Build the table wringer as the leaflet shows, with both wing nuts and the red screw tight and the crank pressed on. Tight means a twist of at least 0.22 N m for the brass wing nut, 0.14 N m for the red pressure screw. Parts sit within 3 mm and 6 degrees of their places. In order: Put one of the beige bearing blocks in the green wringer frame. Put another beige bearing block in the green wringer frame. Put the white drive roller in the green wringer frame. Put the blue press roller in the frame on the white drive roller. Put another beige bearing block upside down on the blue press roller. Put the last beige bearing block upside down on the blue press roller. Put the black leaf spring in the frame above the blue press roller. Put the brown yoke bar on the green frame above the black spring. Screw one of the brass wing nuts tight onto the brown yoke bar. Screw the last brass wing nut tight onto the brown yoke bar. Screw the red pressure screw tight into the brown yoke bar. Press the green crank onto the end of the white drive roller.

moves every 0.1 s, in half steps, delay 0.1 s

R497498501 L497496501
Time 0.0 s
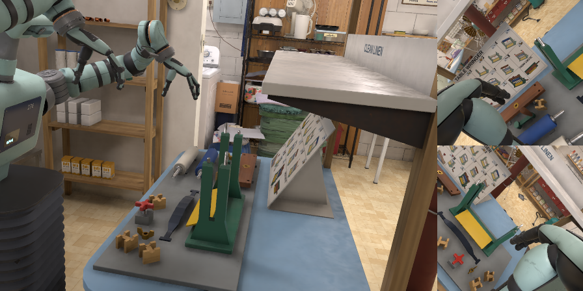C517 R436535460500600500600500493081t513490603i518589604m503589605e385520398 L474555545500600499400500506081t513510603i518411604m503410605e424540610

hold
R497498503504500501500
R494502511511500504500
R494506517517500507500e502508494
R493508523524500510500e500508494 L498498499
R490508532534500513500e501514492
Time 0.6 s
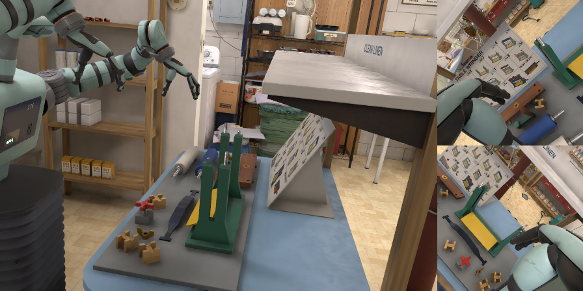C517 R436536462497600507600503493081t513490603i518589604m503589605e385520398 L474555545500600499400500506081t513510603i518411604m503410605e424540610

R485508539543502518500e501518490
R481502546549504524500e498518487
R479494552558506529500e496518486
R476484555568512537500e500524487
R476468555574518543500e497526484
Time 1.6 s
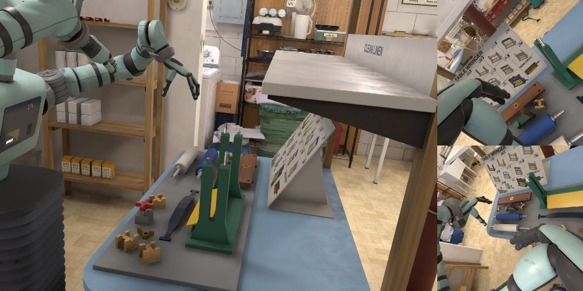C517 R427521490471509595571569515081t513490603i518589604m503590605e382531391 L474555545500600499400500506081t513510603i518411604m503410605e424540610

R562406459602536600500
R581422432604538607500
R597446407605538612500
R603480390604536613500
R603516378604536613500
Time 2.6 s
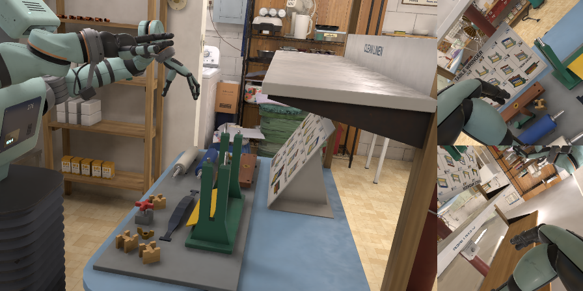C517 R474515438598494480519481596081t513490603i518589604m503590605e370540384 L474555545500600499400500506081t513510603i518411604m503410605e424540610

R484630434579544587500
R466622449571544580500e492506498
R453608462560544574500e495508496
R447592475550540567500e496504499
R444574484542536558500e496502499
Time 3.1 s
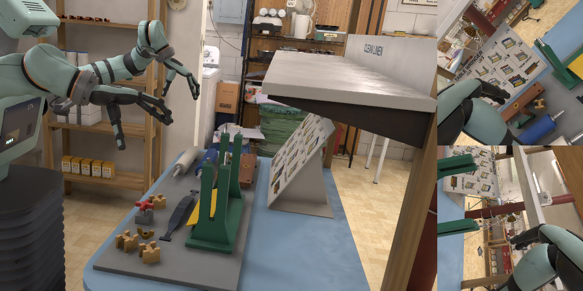C517 R469549421561575473574460555081t513490603i518589604m503590605e364540383 L474555545500600499400500506081t513510603i518411604m503410605e424540610

R447560489534532551500
R451546495528526543500
R458534499521520534500
R466522500515516526500
R477514501509510518500
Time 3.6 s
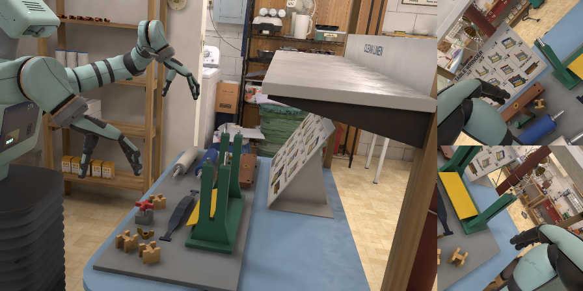C517 R454569418512599494598489518081t513490603i518589604m503590605e361539383 L474555545500600499400500506081t513510603i518411604m503410605e424540610

R487506502505506510500
hold
hold
hold
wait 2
R497494503
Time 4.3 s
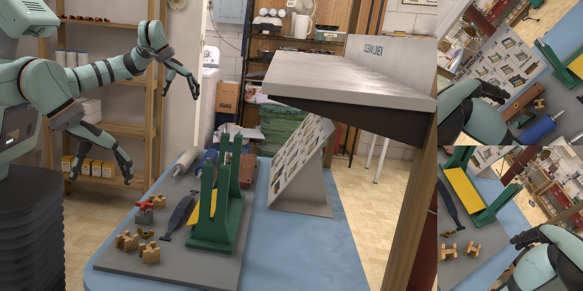C517 R450572418500600500599500510081t513490603i518589604m503590605e361539383 L474555545500600499400500506081t513510603i518411604m503410605e424540610

R497492503
R497494501
hold
hold
B501499499
B509495493
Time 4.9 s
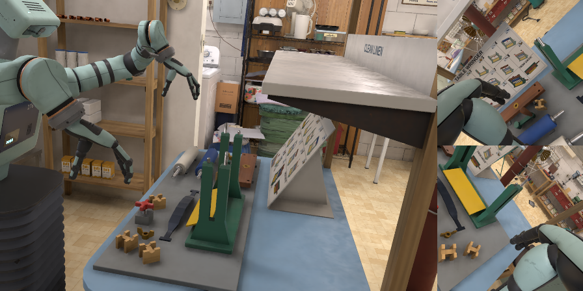C517 R450572418500600500599500510081t513490603i518589604m503590605e361539383 L474555545500600499400500506081t513510603i518411604m503410605e424540610

B523488483
B534481475
B538478472
B536479473
B528484479
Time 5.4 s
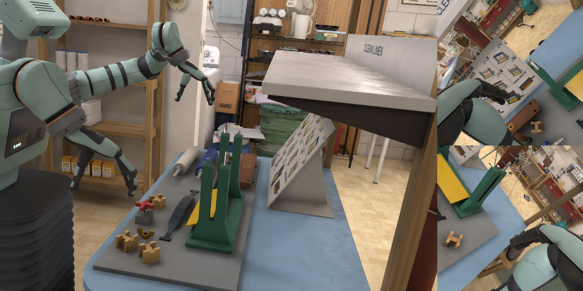C517 R456572402500600500600500504081t513490603i518589604m503590605e365539373 L489556527500600499401500513081t513510603i518411604m503410605e444541595

B514492490
hold
hold
hold
hold
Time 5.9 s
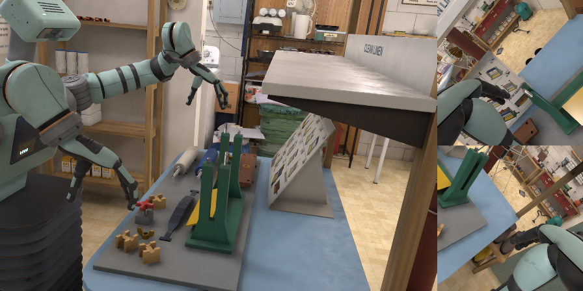C517 R457571393501600500600499500081t513490603i518589604m503590605e365538367 L495554516500600499401501517081t513510603i518411604m503410605e453540587

hold
hold
hold
hold
hold
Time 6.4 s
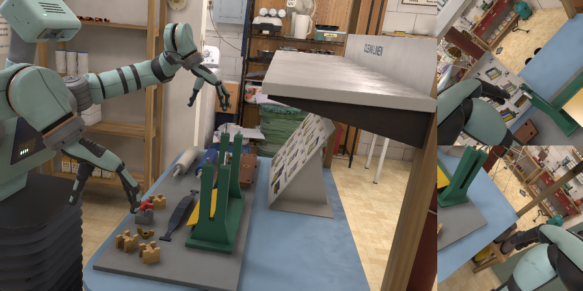C517 R459572392500600500600500500081t513490603i518589604m503590605e366539367 L496555516500600499401500517081t513510603i518411604m503410605e453540586

L504518508508506496500t500499500i500501500m500502500
L510538516517512493500t500495501i500503501
L514548523523516488500t500483504i500511503m500506501
L512556527527518488500t500494501i500506501m500504500
L512560529527518488500t500497500i500504500m500504500
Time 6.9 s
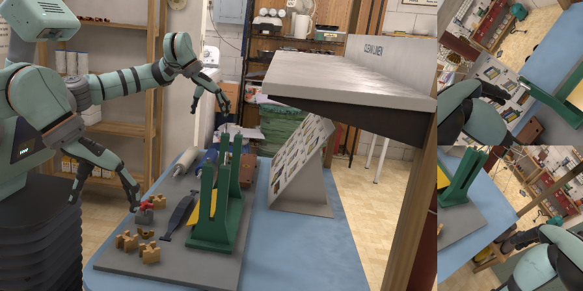C517 R458572392500600500600500500081t513490603i518589604m503590605e366539367 L498562519506599510403503525078t513505605i518415606m503413605e454545588

L512562527528520486500i500500499m500504500
L511562525528520486500t500500499i500502499m500504500
L510562526528520486500t500498499i500503500m500505500
L512562527527518488500t500494499i500504500m500504500
L512560527529518488500t500496500i500504500m500507500
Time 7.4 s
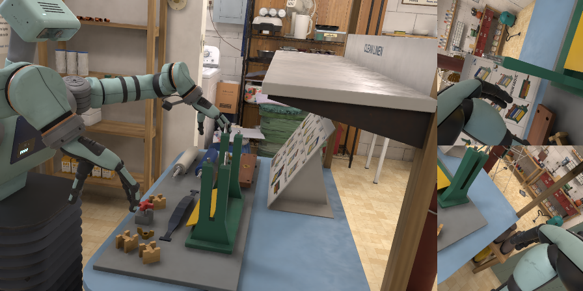C517 R458572392500600500600500500081t513490603i518589604m503590605e366539367 L503580527523592533411506544067t513500605i518421605m504420605e453557593

L512560527530520486500t500497500i500504500m500505500
L512558527528520486500t500495500i500506500m500506500
L511558525527518488500t500492500i500504500m500505500
L511556525525518487500t500492500i500504500m500505500
L512556523518514491500t500498500i500504500m500505500
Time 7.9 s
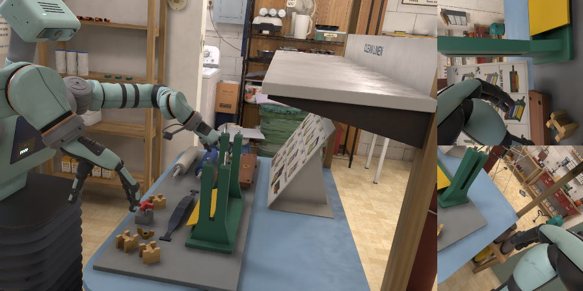C517 R458572392500600500600500500081t513490603i518589604m503590605e366539367 L507597535541576550421502561051t513492605i518429606m504428606e450567598

L510552520510508495500t500497500i500505500m500504500
L505532512i500502500m500501500
Lt501486498i500508499m500505499
Lt500499500i500502500m500501500
hold
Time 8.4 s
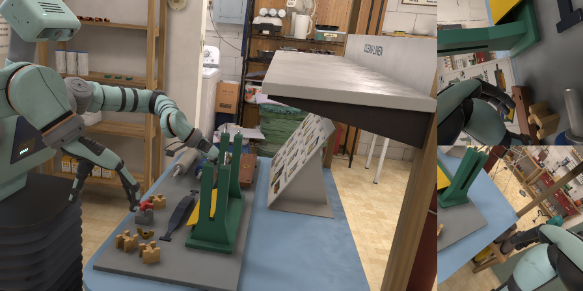C517 R458572392500600500600500500081t513490603i518589604m503590605e366539367 L510608539548569554425500567038t513485605i518434605m504434605e447573600

hold
Lt500503500
L499496502i500499500
L497494503
hold
L497496501
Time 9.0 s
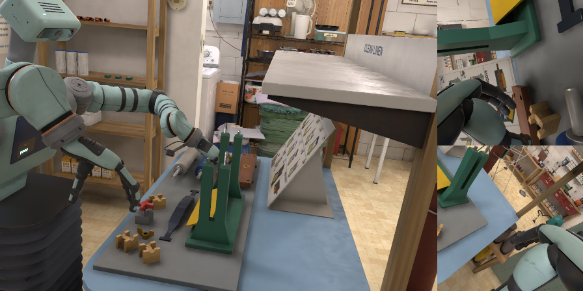C517 R458572392500600500600500500081t513490603i518589604m503590605e366539367 L510607539548569554425500566040t513487605i518435606m504434606e447573601

hold
hold
L503516503
L506534506
L506534508501500498500
L503528509
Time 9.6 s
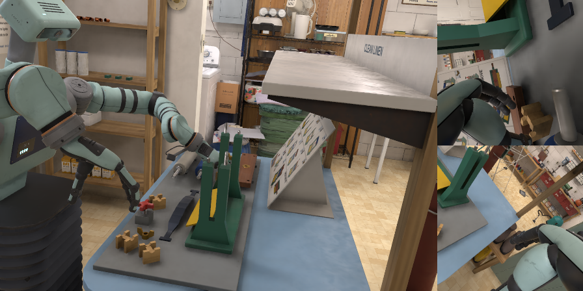C517 R458572392500600500600500500081t513490603i518589604m503590605e366539367 L511612540548569554425500566040t513487605i518434606m504434606e447575601

L503524509
L504520508
L501510504
hold
hold
